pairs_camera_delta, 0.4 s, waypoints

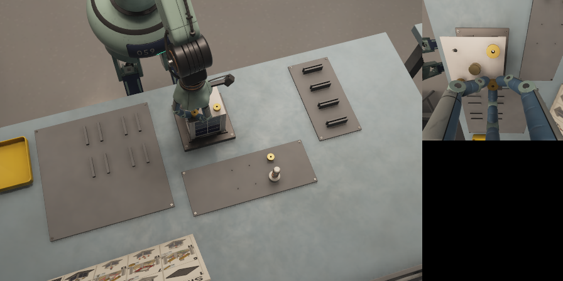R -43 -73 1137, 0 41 91, -23 89 -40, 14, tips 0 -15 146, 13 8 146, -13 8 146. Base. Camera 1136, 0 -41 -91

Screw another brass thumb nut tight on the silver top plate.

position x=+0 y=+1 z=-2 rotation rx=-0.4 ry=+21.2 rz=+46.8 grip=-14 thumb thumb_x=+0 thumb_y=+11 thumb_z=-6 index index_x=-14 index_y=-8 index_z=-8 middle middle_x=+13 middle_y=-7 middle_z=-7 | base forward=+0 left=+0 turn_left=+0.0
